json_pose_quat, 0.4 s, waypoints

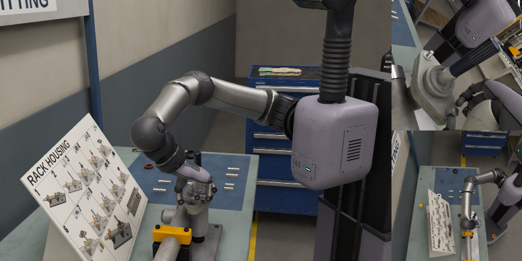R 440 31 136, 0 0 -100, -98 21 0, 11, tips 15 23 90, 14 57 92, 6 37 62, -8 34 55. Base. Camera 782 759 572, -41 -86 -31, -90 43 -1
{"arm": {"position": [0.440, 0.031, 0.136], "rotation": [0.000, 0.627, -0.779, -0.003], "gripper": 0.011, "thumb": [0.015, 0.023, 0.090], "index": [0.014, 0.057, 0.092], "middle": [0.006, 0.037, 0.062], "ring": [-0.008, 0.034, 0.055]}, "base": [0.000, 0.000, 0.000]}

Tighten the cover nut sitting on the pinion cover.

{"arm": {"position": [0.440, 0.030, 0.135], "rotation": [0.000, 0.626, -0.780, -0.001], "gripper": 0.006, "thumb": [0.015, 0.028, 0.090], "index": [0.015, 0.056, 0.091], "middle": [0.005, 0.037, 0.062]}}
